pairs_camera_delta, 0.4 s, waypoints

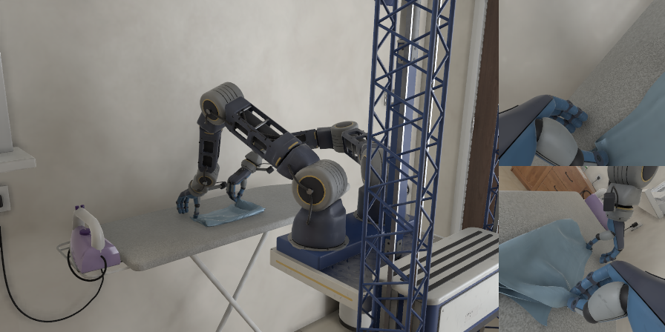R -48 123 1825, -7 96 26, -84 9 -54, 0, tips 13 36 103, 18 48 105, 4 46 104, -11 44 103. L -214 170 1740, -7 94 32, 68 28 -68, 47, tips 13 -10 104, 17 -69 106, 3 -69 105, -10 -69 102. Camera 1498, 0 -97 -25

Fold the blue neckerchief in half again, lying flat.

R: position x=+4 y=+1 z=+3 thumb thumb_x=+0 thumb_y=+6 thumb_z=-2 index index_x=+0 index_y=-6 index_z=-2 middle middle_x=+0 middle_y=-2 middle_z=-1 ring ring_x=+0 ring_y=-2 ring_z=+0 | L: position x=+1 y=+2 z=+0 grip=+3 thumb thumb_x=+0 thumb_y=+2 thumb_z=+1 index index_x=+0 index_y=+0 index_z=+0 middle middle_x=+0 middle_y=+0 middle_z=+0 ring ring_x=+0 ring_y=+0 ring_z=+0
